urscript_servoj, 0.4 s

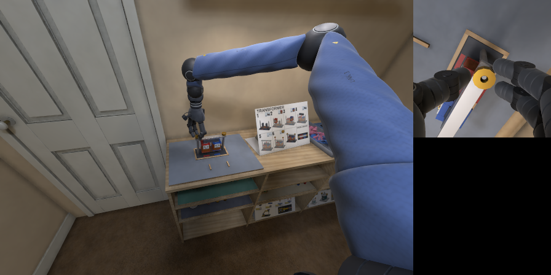R joints 114 27 -112 97 -76 20 133, 797 -108 164, 0 0 -100, 90 43 0, 27, tips 0 -25 177, 15 22 178, -15 27 178. Torso joints 597. Camera 143 -23 628, 79 -17 -59, -21 -98 0
servoj([1.9945, 0.4636, -1.9604, 1.7012, -1.3315, 0.3445, 2.3298])
rq_move(210)
set_thumb([0.000, -0.025, 0.177])
set_index([0.015, 0.022, 0.178])
set_middle([-0.015, 0.027, 0.178])
set_torso([0.597])

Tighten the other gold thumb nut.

servoj([2.0447, 0.4465, -2.0411, 1.7066, -1.2640, 0.3853, 1.5395])
rq_move(204)
set_thumb([0.000, -0.028, 0.177])
set_index([0.015, 0.026, 0.178])
set_middle([-0.015, 0.025, 0.178])
set_torso([0.596])
